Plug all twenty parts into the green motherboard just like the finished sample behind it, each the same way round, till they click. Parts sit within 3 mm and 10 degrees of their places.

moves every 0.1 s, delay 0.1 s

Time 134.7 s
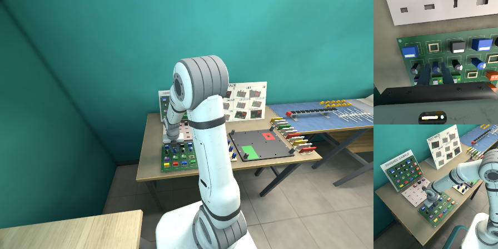C542 R482658364500600500599500510024e506528309

R501486513
R502494527
R503500544
R504501555
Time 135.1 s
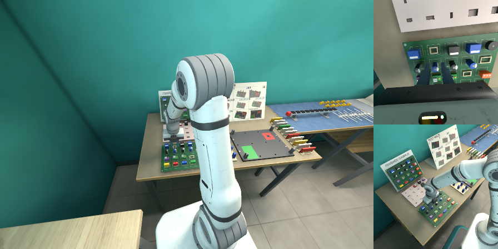C542 R482653372500600500599500511024e507530313

R505500560
R505500560
R505500560501500500500
R505500560
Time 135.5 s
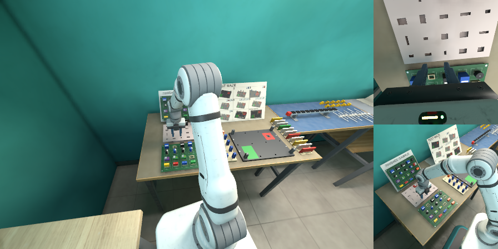C542 R485653396500600499599500510038e506539328

R504500561
R504501559
R504505549
R503508536
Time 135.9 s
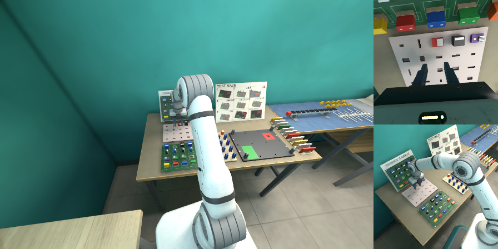C542 R487654421500600499599500510038e506553343

R501506520
hold
hold
hold
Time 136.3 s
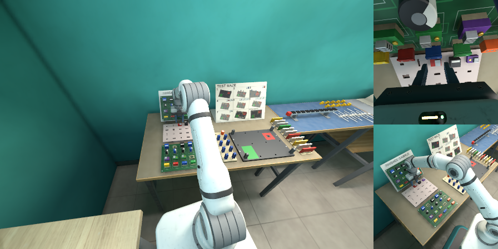C542 R488656428500600500599500510038e506557347

R500509499
R500518499
R501521500
R500516500
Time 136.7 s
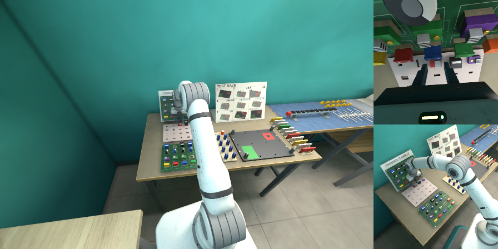C542 R488660428500600500599500510038e505559348

R500509500
hold
hold
R500499500500500500462
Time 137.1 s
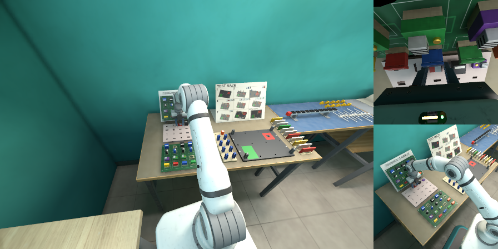C542 R488664428500600500599500510038e505560349

hold
hold
R501500499
hold
hold
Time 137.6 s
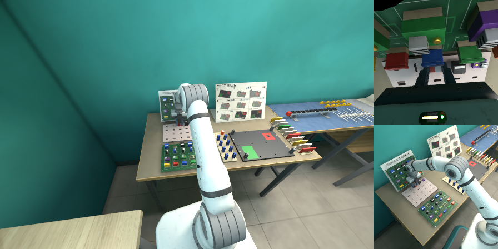C542 R488664428500600500599500510029e505560349

R500500500
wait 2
R500495500
R500488500
R500480500
R501476498
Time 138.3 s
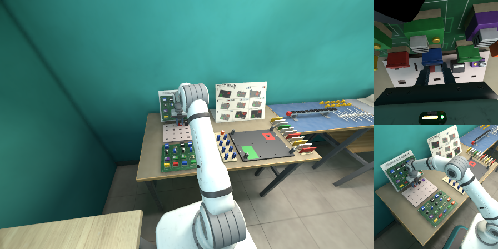C542 R488661428500600500599500510029e506558347

R507476487
R514479474
R522486459
R527494449
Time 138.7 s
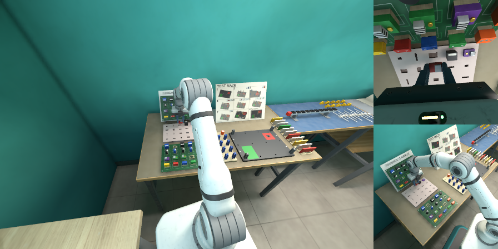C542 R491652421500600500599500510029e509547339

R530499444
R530499444
R531500444
R530501444
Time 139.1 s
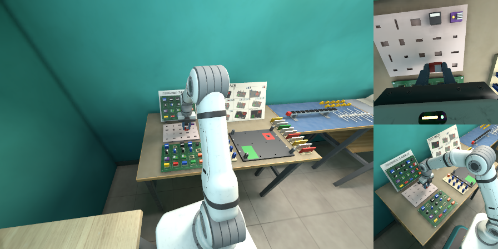C542 R503651398500600501599500510029e516534323

R531504443
R529508445
R525514454
R519517466
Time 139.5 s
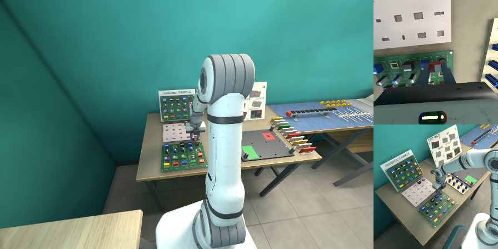C542 R515654375500600500599500511029e521527311

R510512482
R503504493
hold
hold
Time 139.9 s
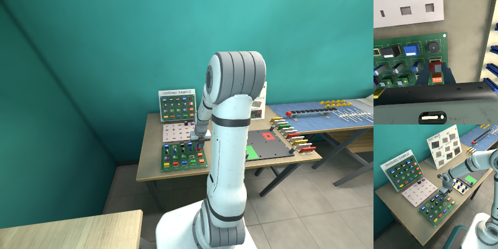C542 R519658368500600500599500511029e522526310

R500506501
R500513501
R501515501
R502512501
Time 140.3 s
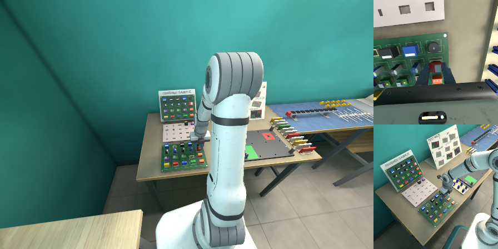C542 R519661368500600500599500511029e522528313

R501510499
R500511498
R499510499
R498510500
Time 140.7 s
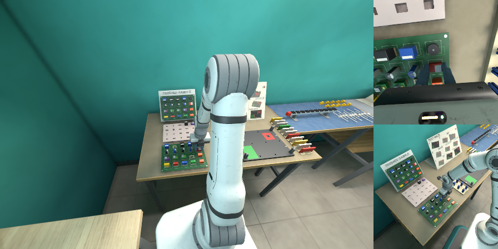C542 R519663368500600500599500511029e522528315

R499505500
R500501500
R500499500
hold
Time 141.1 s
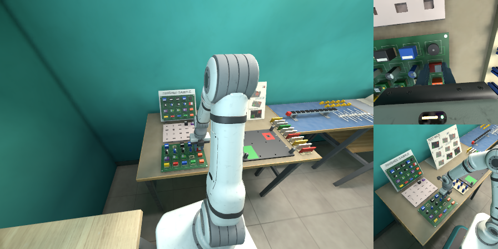C542 R519662368500600500599500511029e522528314

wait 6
R500499500500500500510
R500499500500500500507
hold
hold
